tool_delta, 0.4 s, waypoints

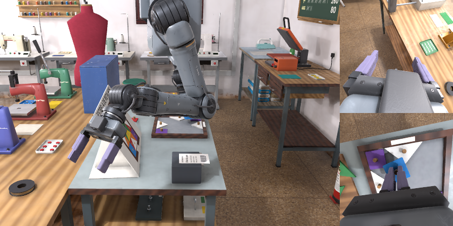R 102 575 1576, 23 97 -2, -2 -2 -100, 11. L -213 393 714, -40 64 -65, -85 0 52, 94. Base. Camera 1489, 0 34 94, 100 0 0

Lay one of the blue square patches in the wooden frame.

R526597515495504524489 L500499500
